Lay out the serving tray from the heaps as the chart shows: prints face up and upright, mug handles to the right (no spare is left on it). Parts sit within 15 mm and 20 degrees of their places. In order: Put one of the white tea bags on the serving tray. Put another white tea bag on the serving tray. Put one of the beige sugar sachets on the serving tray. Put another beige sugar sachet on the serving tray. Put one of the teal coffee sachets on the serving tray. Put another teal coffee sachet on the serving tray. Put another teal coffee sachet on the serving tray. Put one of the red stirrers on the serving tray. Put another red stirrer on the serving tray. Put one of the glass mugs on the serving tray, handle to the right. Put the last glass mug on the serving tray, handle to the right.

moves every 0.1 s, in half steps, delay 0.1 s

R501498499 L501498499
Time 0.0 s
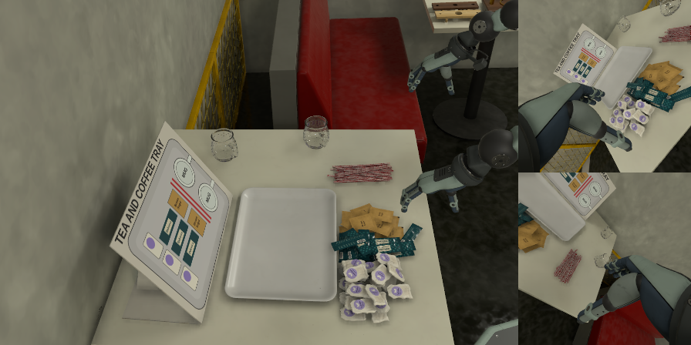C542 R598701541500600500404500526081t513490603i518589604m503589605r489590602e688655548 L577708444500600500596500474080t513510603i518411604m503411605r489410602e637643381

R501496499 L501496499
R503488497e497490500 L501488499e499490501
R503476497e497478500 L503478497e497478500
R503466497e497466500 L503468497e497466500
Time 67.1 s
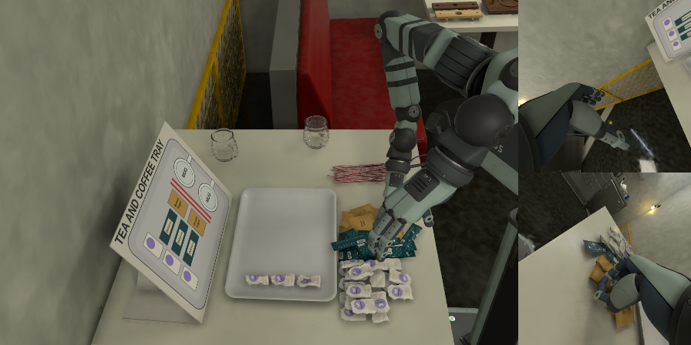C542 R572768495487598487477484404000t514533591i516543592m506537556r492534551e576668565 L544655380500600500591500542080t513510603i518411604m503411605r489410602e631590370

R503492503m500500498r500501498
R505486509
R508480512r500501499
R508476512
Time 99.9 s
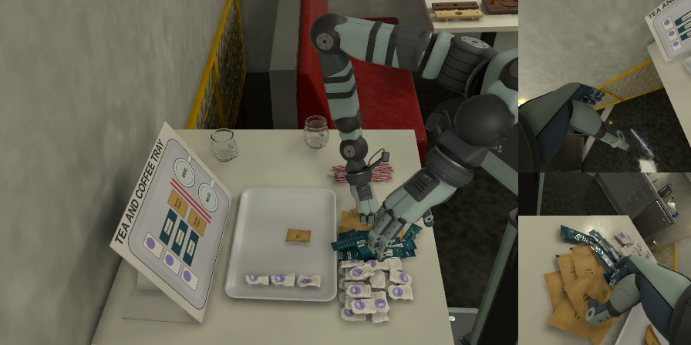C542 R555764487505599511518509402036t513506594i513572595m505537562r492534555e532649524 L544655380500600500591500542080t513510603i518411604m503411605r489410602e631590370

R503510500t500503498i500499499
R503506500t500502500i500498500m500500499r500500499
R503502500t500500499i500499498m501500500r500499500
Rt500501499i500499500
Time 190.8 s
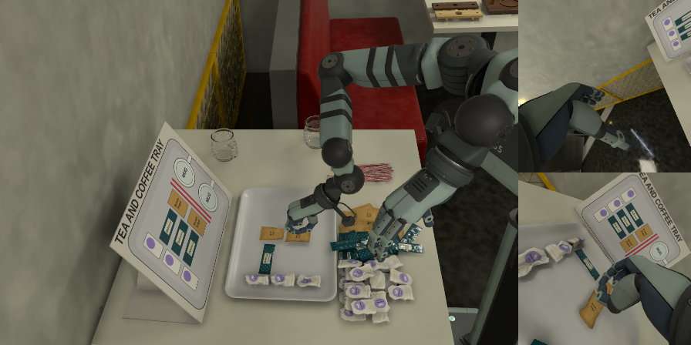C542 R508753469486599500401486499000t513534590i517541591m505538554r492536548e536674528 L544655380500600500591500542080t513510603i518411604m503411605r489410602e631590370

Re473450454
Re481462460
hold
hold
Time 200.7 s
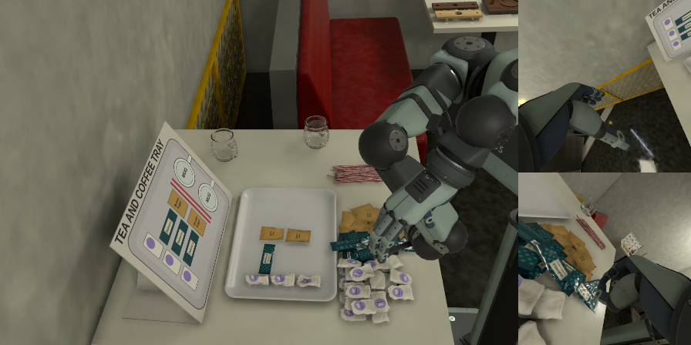C542 R574756465502596528507472596000t514535591i516543592m505538554r492536548e549664443 L545655379500600500591500542080t513510603i518411604m503411605r489410602e631590370

hold
hold
hold
hold
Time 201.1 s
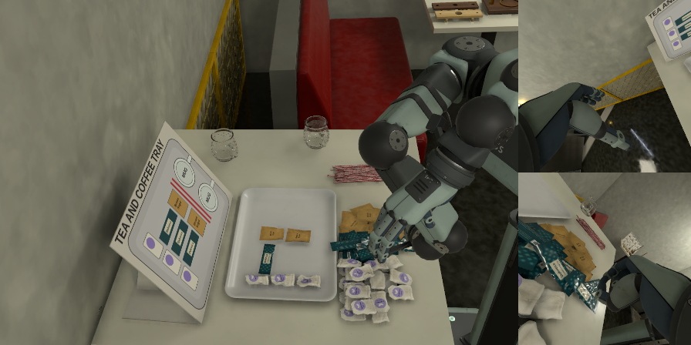C542 R574756465502596528507472596000t514535591i516543592m505538554r492536548e549664443 L545655379500600500591500542080t513510603i518411604m503411605r489410602e631590370

hold
hold
hold
hold
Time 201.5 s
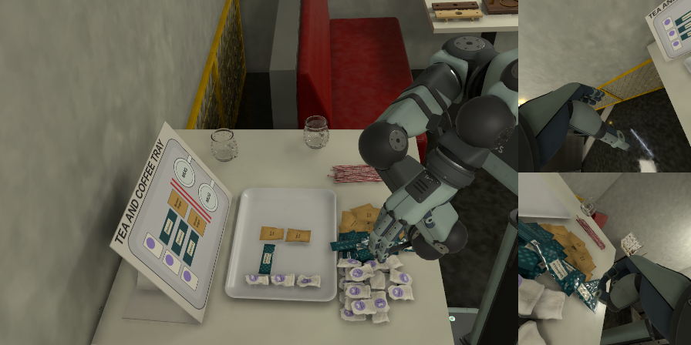C542 R574756465502596528507472596000t514535591i516543592m505538554r492536548e549664443 L545655379500600500591500542080t513510603i518411604m503411605r489410602e631590370

hold
hold
hold
hold
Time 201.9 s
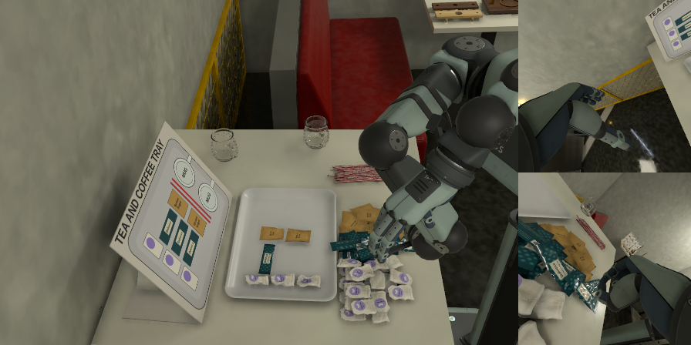C542 R574756465502596528507472596000t514535591i516543592m505538554r492536548e549664443 L545655379500600500591500542080t513510603i518411604m503411605r489410602e631590370

hold
hold
hold
hold
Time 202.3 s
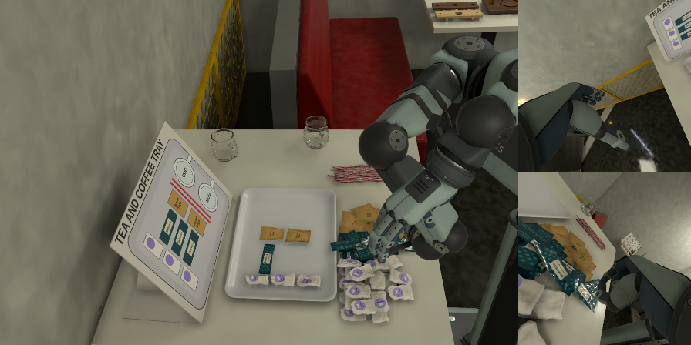C542 R574756465502596528507472596000t514535591i516543592m505538554r492536548e549664443 L545655379500600500591500542080t513510603i518411604m503411605r489410602e631590370

hold
hold
hold
hold
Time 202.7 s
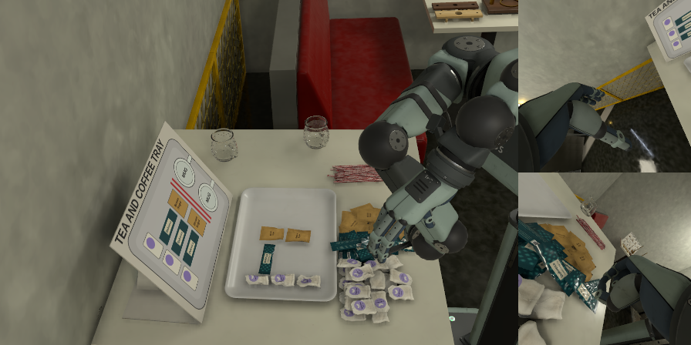C542 R574756465502596528507472596000t514535591i516543592m505538554r492536548e549664443 L545655379500600500591500542080t513510603i518411604m503411605r489410602e631590370

hold
hold
hold
hold
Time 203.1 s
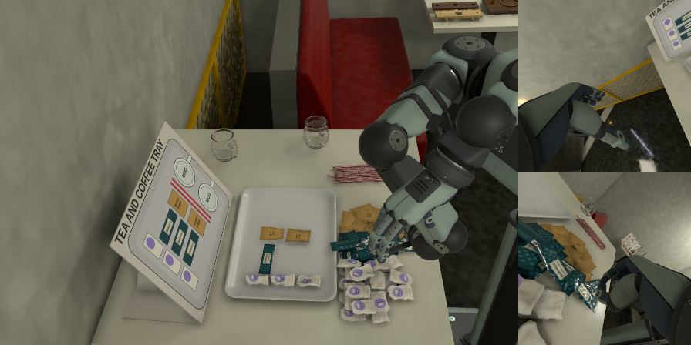C542 R574756465502596528507472596000t514535591i516543592m505538554r492536548e549664443 L545655379500600500591500542080t513510603i518411604m503411605r489410602e631590370

hold
hold
hold
hold
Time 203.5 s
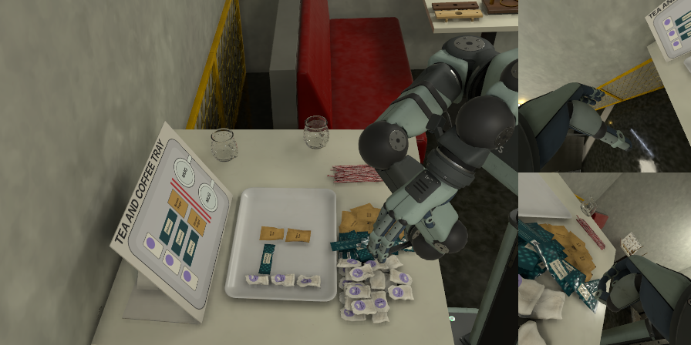C542 R574756465502596528507472596000t514535591i516543592m505538554r492536548e549664443 L545655379500600500591500542080t513510603i518411604m503411605r489410602e631590370

hold
hold
hold
hold
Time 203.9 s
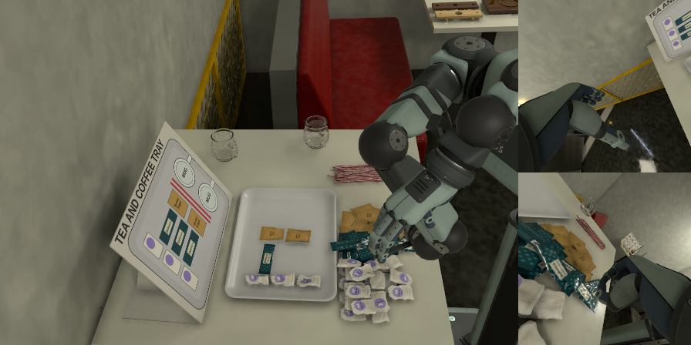C542 R574756465502596528507472596000t514535591i516543592m505538554r492536548e549664443 L545655379500600500591500542080t513510603i518411604m503411605r489410602e631590370

hold
hold
hold
hold
hold
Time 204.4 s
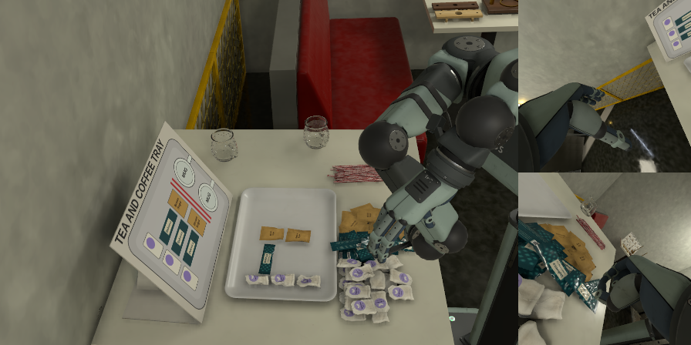C542 R574756465502596528507472596000t514535591i516543592m505538554r492536548e549664443 L545655379500600500591500542080t513510603i518411604m503411605r489410602e631590370

hold
hold
hold
hold
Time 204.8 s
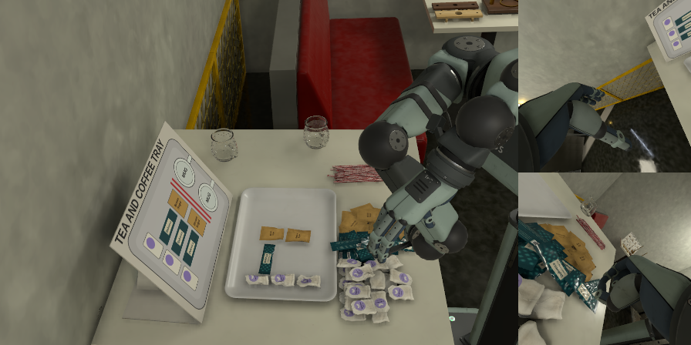C542 R574756465502596528507472596000t514535591i516543592m505538554r492536548e549664443 L545655379500600500591500542080t513510603i518411604m503411605r489410602e631590370

hold
hold
hold
hold
hold
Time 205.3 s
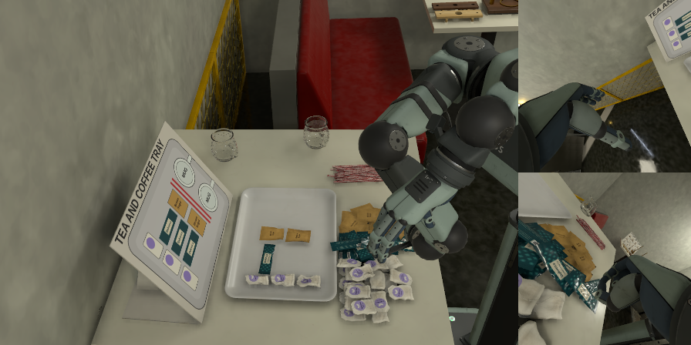C542 R574756465502596528507472596000t514535591i516543592m505538554r492536548e549664443 L545655379500600500591500542080t513510603i518411604m503411605r489410602e631590370

hold
hold
hold
hold
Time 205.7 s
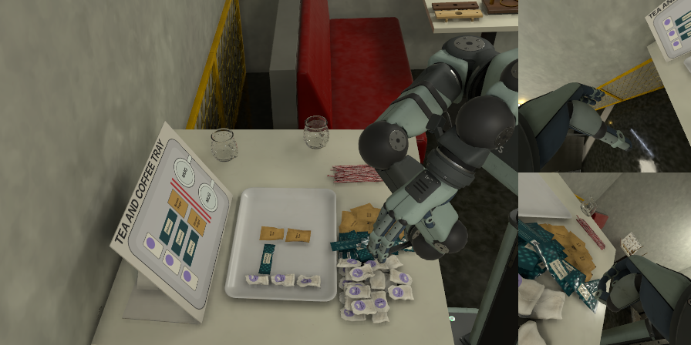C542 R574756465502596528507472596000t514535591i516543592m505538554r492536548e549664443 L545655379500600500591500542080t513510603i518411604m503411605r489410602e631590370

hold
hold
hold
hold
hold
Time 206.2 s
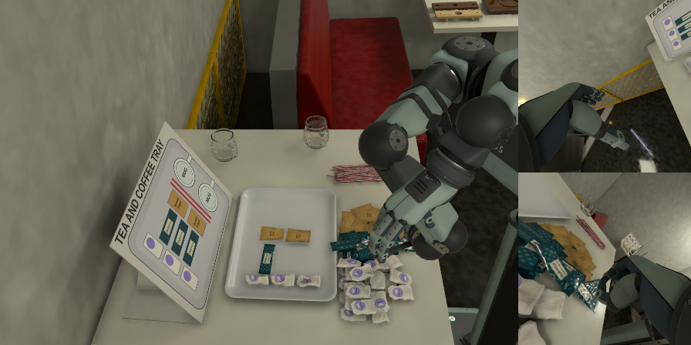C542 R574756465502596528507472596000t514535591i516543592m505538554r492536548e549664443 L545655379500600500591500542080t513510603i518411604m503411605r489410602e631590370

hold
hold
hold
hold
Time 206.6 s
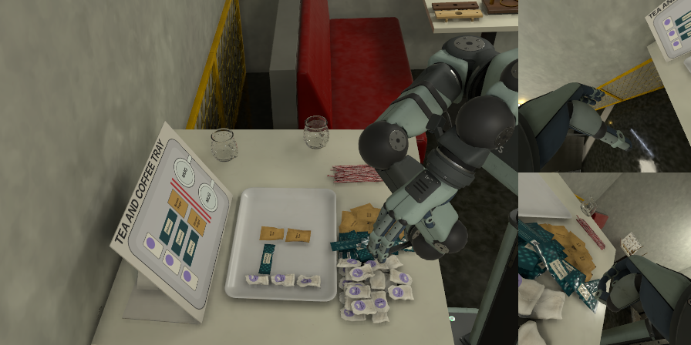C542 R574756465502596528507472596000t514535591i516543592m505538554r492536548e549664443 L545655379500600500591500542080t513510603i518411604m503411605r489410602e631590370

hold
hold
hold
hold
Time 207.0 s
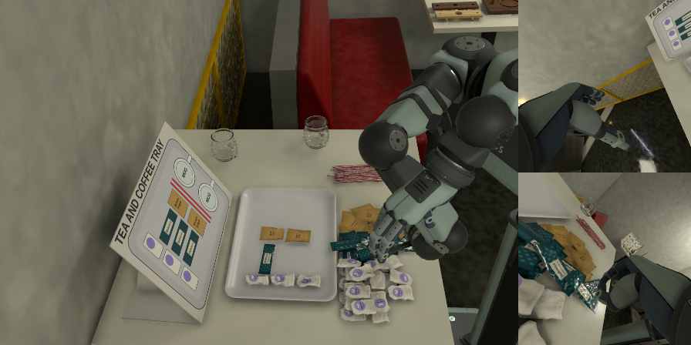C542 R574756465502596528507472596000t514535591i516543592m505538554r492536548e549664443 L545655379500600500591500542080t513510603i518411604m503411605r489410602e631590370

hold
hold
hold
hold
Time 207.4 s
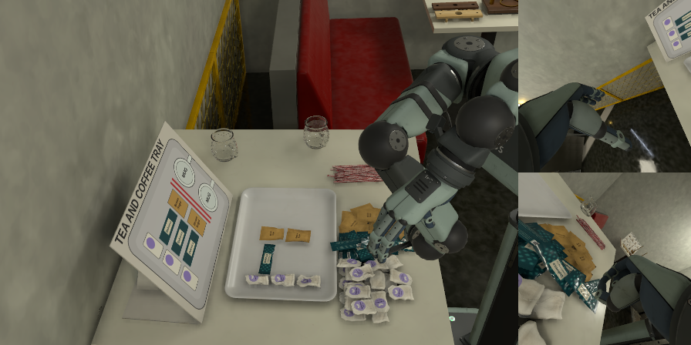C542 R574756465502596528507472596000t514535591i516543592m505538554r492536548e549664443 L545655379500600500591500542080t513510603i518411604m503411605r489410602e631590370

hold
hold
hold
hold
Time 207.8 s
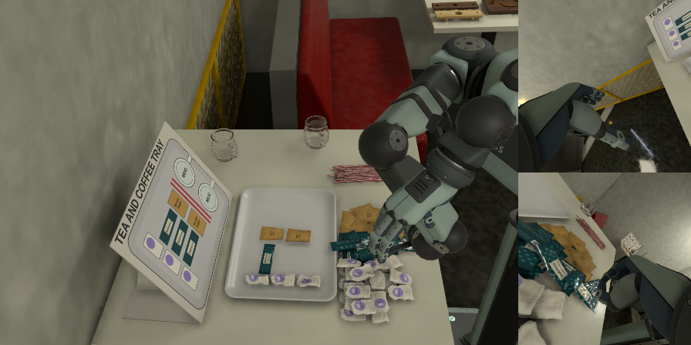C542 R574756465502596528507472596000t514535591i516543592m505538554r492536548e549664443 L545655379500600500591500542080t513510603i518411604m503411605r489410602e631590370

hold
hold
hold
hold
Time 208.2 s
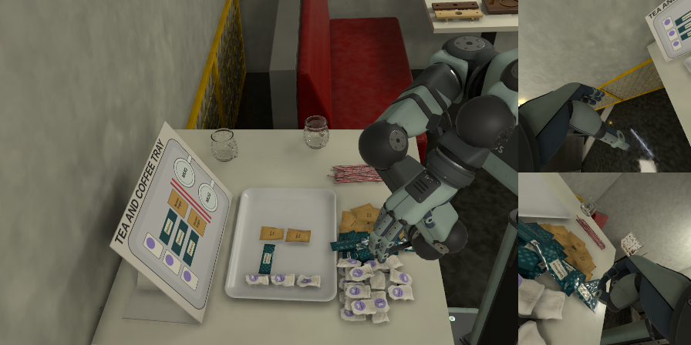C542 R574756465502596528507472596000t514535591i516543592m505538554r492536548e549664443 L545655379500600500591500542080t513510603i518411604m503411605r489410602e631590370

hold
hold
hold
R503510506493502501500
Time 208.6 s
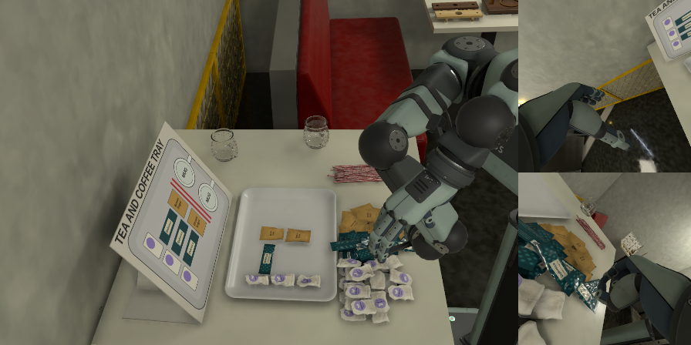C542 R574756465502596528507472596000t514535591i516543592m505538554r492536548e549664443 L545655379500600500591500542080t513510603i518411604m503411605r489410602e631590370

R507522510487502501500t501502498i500499498m500499502r500500501
R508530514482502501500t500491500i498510500m500499504r500499504
R510532516480502502500t499482500i497519500m500500505r500498507
R508530512487502501500t499481501i497519500m500500503
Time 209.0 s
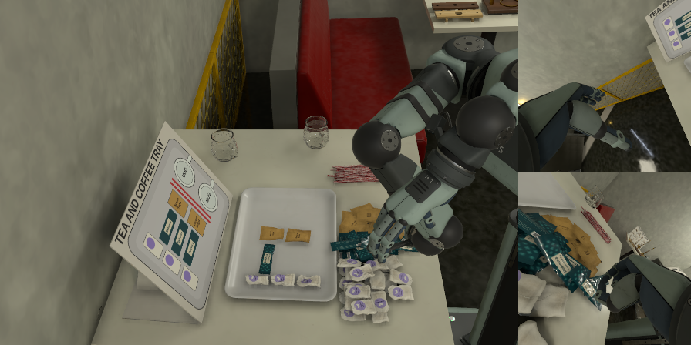C542 R575761466502598518509482598000t514532591i515547592m505537557r492535550e547666446 L545655379500600500591500542080t513510603i518411604m503411605r489410602e631590370

R506526506494502500500t499486501m500500502
R501522501t500492500i499506499m500499504r500500502
R501516501t500497499
R501514501
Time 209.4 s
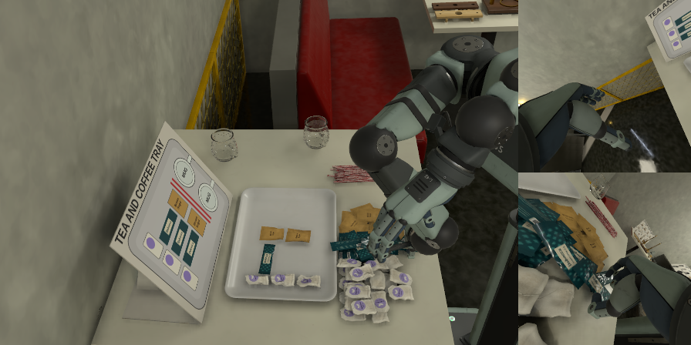C542 R576766467502599514510486599022t513515592i513564591m505536561r492534555e546670448 L545655379500600500591500542080t513510603i518411604m503411605r489410602e631590370

R501512501
hold
R501502501
Rt500501500i500499500
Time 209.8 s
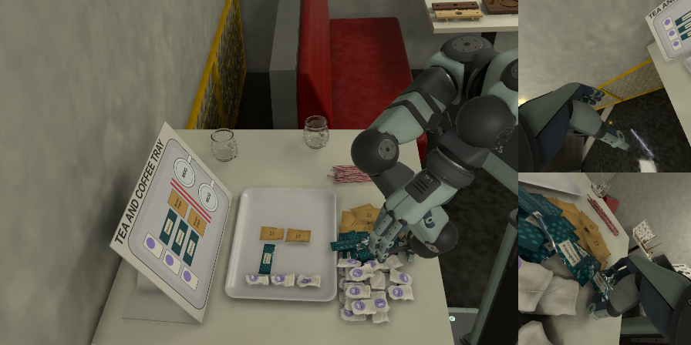C542 R576768467502599514510486599023t513515591i513565591m505536562r492534556e547672448 L545655379500600500591500542080t513510603i518411604m503411605r489410602e631590370

Rt501505500i501495501
Rt501508500i501492501
Rt501511500i501489500
Ri501494500
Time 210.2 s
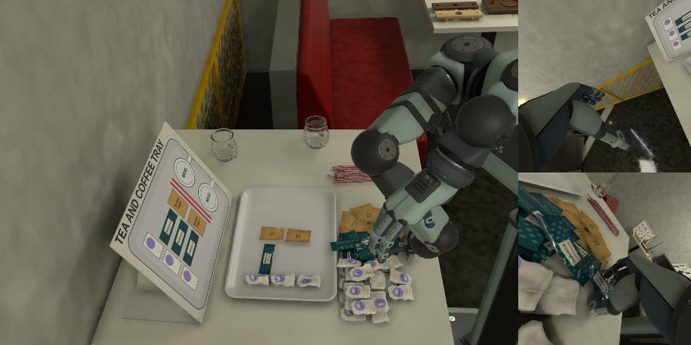C542 R576769467502599514510486599015t514520591i514559592m505536562r492534556e547672448 L545655379500600500591500542080t513510603i518411604m503411605r489410602e631590370

Rt501506500i501494500
Rt499497499i500498499
Rt500496499i501496498m500500498r500500498
Rt500497499i501495498m500500497
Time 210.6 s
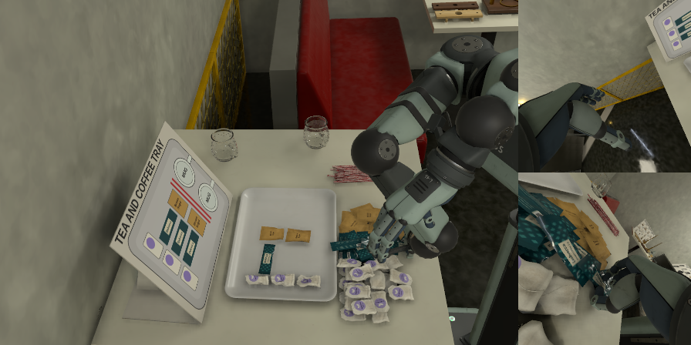C542 R576769467502599514510486599007t514525591i515553592m505536562r492534556e547672448 L545655379500600500591500542080t513510603i518411604m503411605r489410602e631590370

Rr500500497
Rt500501500m500500497
Rt500502499i500498500m500500497r500500498
Rr500500498
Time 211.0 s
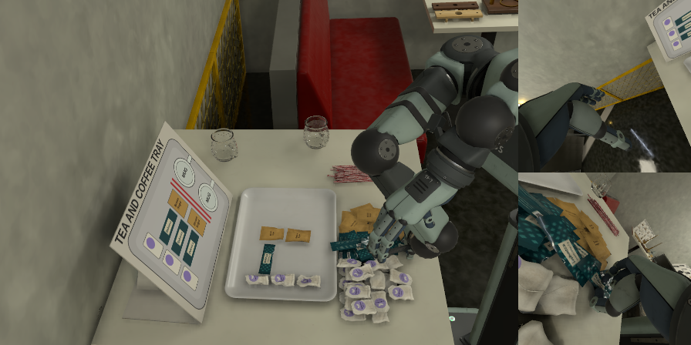C542 R576769467502599514510486599006t514523590i516548590m505536559r492534553e547672448 L545655379500600500591500542080t513510603i518411604m503411605r489410602e631590370

Rt500502499i500498500m500500498r500500498
Rt500502500m500501498r500501498
hold
Rt500502500i500498500
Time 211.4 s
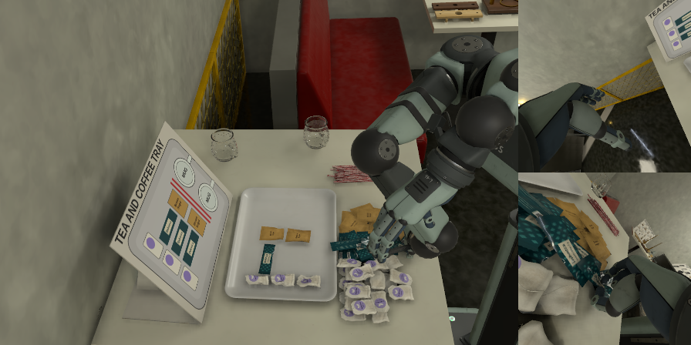C542 R576769467502599514510486599003t515526589i516546590m506537556r492534550e547672448 L545655379500600500591500542080t513510603i518411604m503411605r489410602e631590370

Rr500501499
Rt500501500
Rm500500501r500500501
Ri500499501m500500502
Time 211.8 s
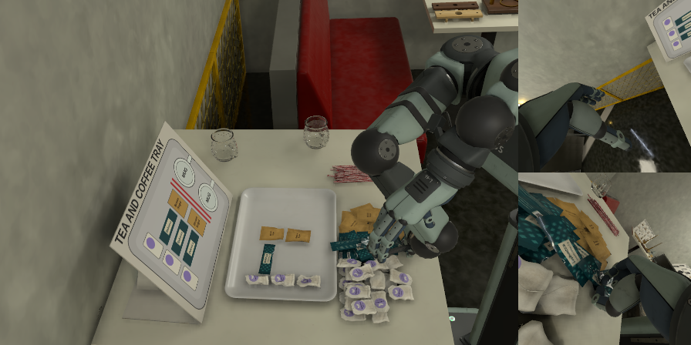C542 R576769467502599514510486599001t515527589i516545590m505537555r492535549e547672448 L545655379500600500591500542080t513510603i518411604m503411605r489410602e631590370

Rr500499502
Rt500500501m500500502
Rt500501501i500499500m500499502r500500502
Rm500500502
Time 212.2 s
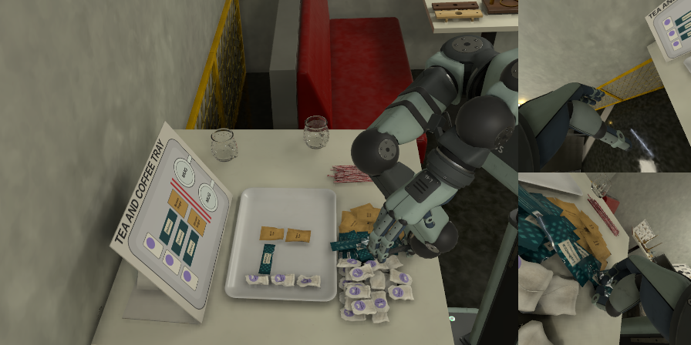C542 R576769467502599514510486599001t515527590i516545591m506537557r492534551e547672448 L545655379500600500591500542080t513510603i518411604m503411605r489410602e631590370

R501498501
R501496501t500502500i500502500m500500502r500499502
R501490501t500503500i500503500m500499503r500499503
R500482503i500504500
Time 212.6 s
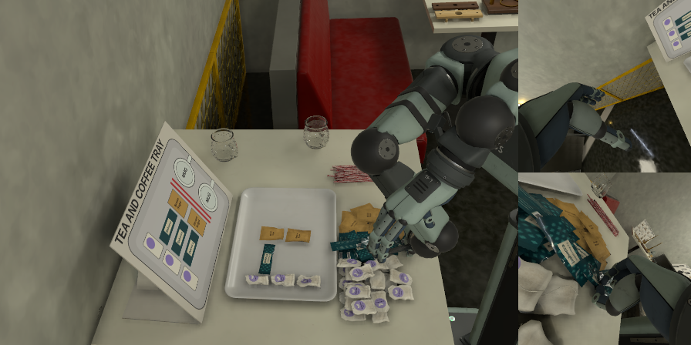C542 R576768467502599514510486599000t515529590i516545591m506537560r492534553e547671448 L545655379500600500591500542080t513510603i518411604m503411605r489410602e631590370

R500472503m500500502
R500462503
R500458503
R500460503
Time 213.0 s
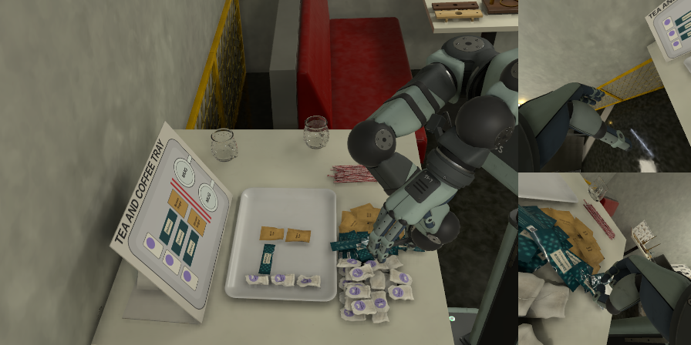C542 R576761467502599513510486599000t515531590i516548591m506536562r492534555e545667448 L544655379500600500591500542080t513510603i518411604m503411605r489410602e631590370

R501470501
R501484501
hold
hold
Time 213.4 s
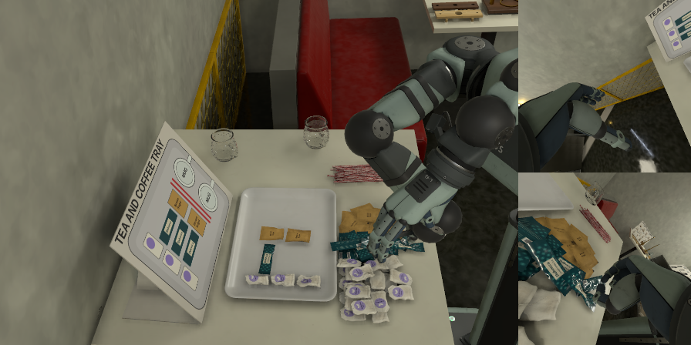C542 R576756467501599514510486599000t515531590i516548591m506536562r492534555e543662449 L545655379500600500591500542080t513510603i518411604m503411605r489410602e631590370

hold
hold
hold
hold
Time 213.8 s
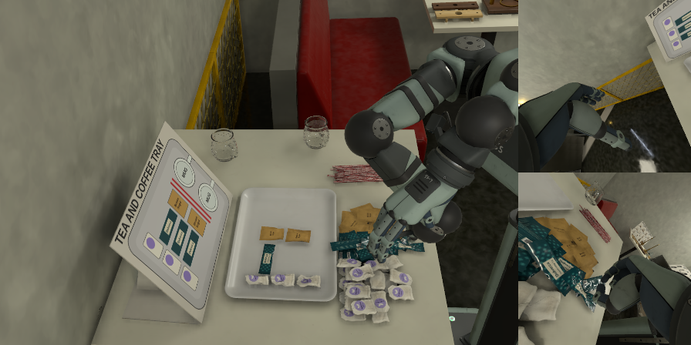C542 R576756467502599514510486599000t515531590i516548591m506536562r492534555e543662449 L544655379500600500591500542080t513510603i518411604m503411605r489410602e631590370

hold
hold
hold
hold
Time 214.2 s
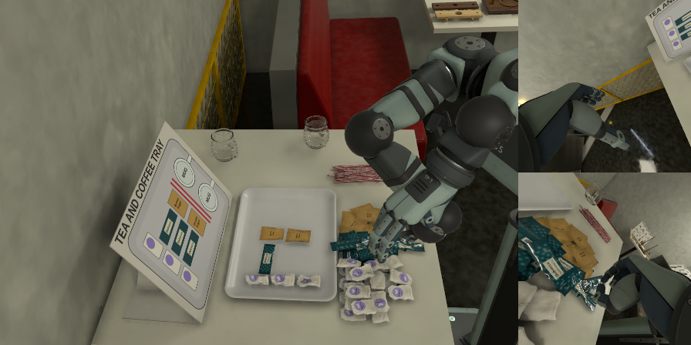C542 R576756467502599514510486599000t515531590i516548591m506536562r492534555e543662449 L545655379500600500591500542080t513510603i518411604m503411605r489410602e631590370

hold
hold
hold
hold
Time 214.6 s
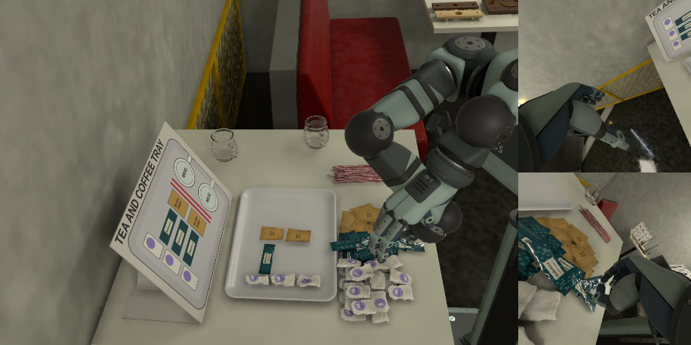C542 R576756467502599514510486599000t515531590i516548591m506536562r492534555e543662449 L545655379500600500591500542080t513510603i518411604m503411605r489410602e631590370

hold
hold
hold
hold
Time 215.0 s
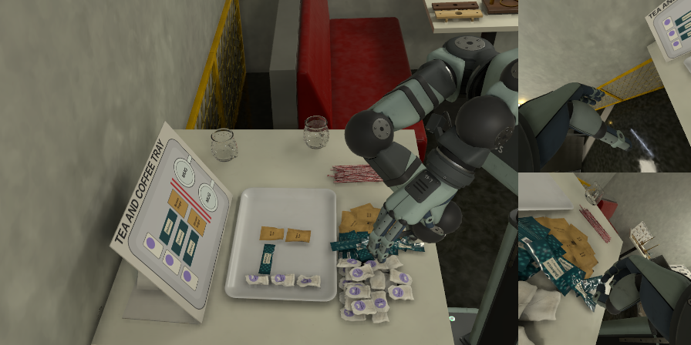C542 R576756467502599514510486599000t515531590i516548591m506536562r492534555e543662449 L545655379500600500591500542080t513510603i518411604m503411605r489410602e631590370

hold
hold
hold
hold
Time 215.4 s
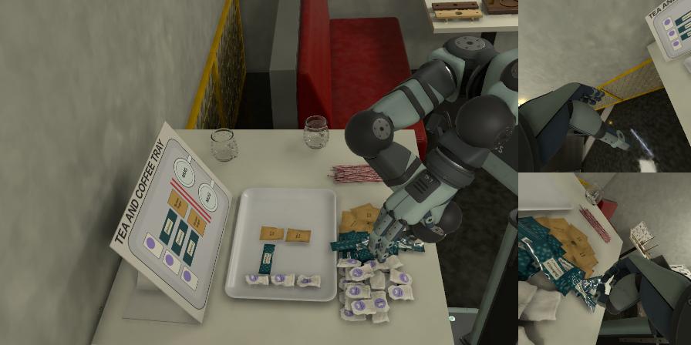C542 R576756467502599514510486599000t515531590i516548591m506536562r492534555e543662449 L545655379500600500591500542080t513510603i518411604m503411605r489410602e631590370

hold
hold
hold
hold
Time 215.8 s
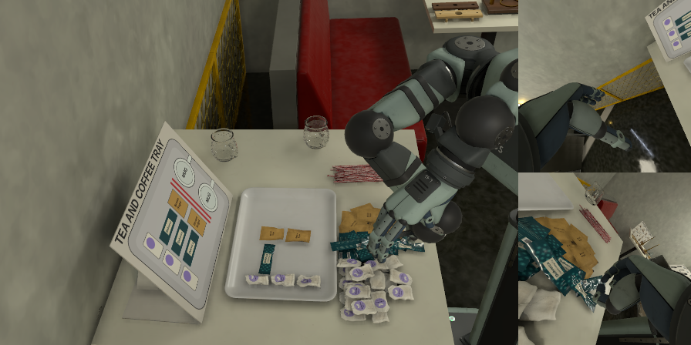C542 R576756467502599514510486599000t515531590i516548591m506536562r492534555e543662449 L545655379500600500591500542080t513510603i518411604m503411605r489410602e631590370

hold
hold
hold
hold
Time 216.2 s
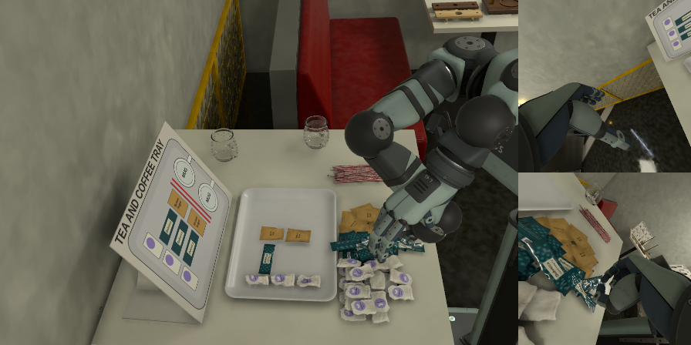C542 R576756467502599514510486599000t515531590i516548591m506536562r492534555e543662449 L545655379500600500591500542080t513510603i518411604m503411605r489410602e631590370

hold
hold
hold
hold
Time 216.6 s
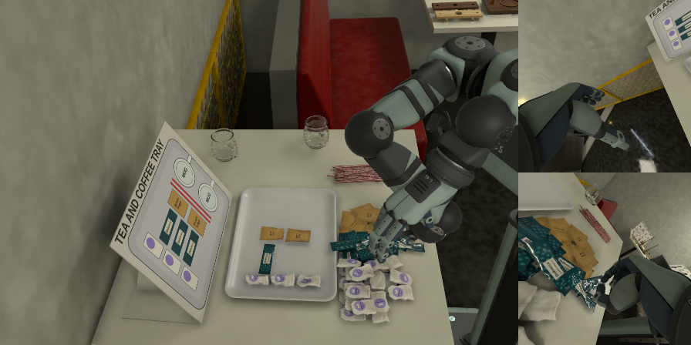C542 R576756467502599514510486599000t515531590i516548591m506536562r492534555e543662449 L545655379500600500591500542080t513510603i518411604m503411605r489410602e631590370

hold
hold
hold
hold
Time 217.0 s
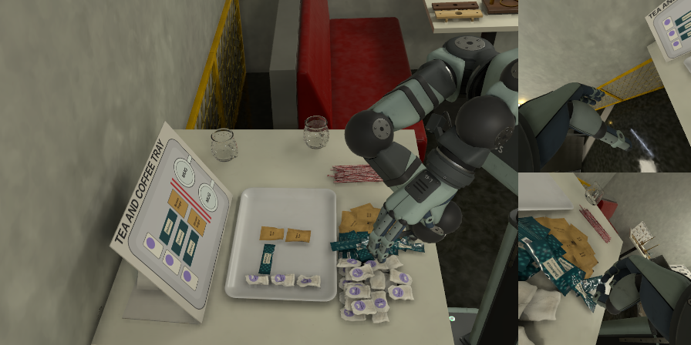C542 R576756467502599514510486599000t515531590i516548591m506536562r492534555e543662449 L545655379500600500591500542080t513510603i518411604m503411605r489410602e631590370

hold
hold
hold
hold
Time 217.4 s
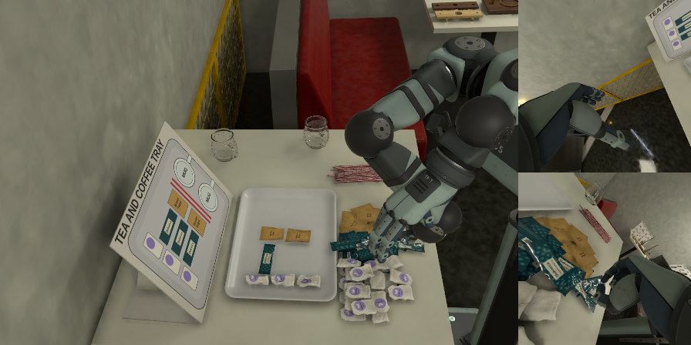C542 R576756467502599514510486599000t515531590i516548591m506536562r492534555e543662449 L545655379500600500591500542080t513510603i518411604m503411605r489410602e631590370

hold
hold
hold
hold
